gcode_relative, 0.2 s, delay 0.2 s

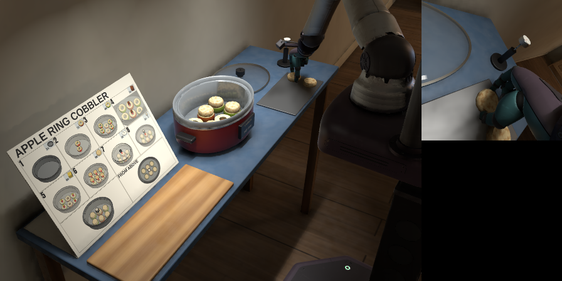R 491 -457 24, 0 0 -100, 65 -76 0, 29, tips 15 15 124, 14 75 126, 6 44 66, -10 41 59, -21 40 53. Base. Camera -172 1027 890, 47 -66 -59, -82 -57 -2

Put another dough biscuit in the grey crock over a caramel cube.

G91 G1 X0.3 Y1.4 Z24.7 A0.0 B0.0 C0.0 S14.7
M100 (middle) 0.0 1.0 -1.5
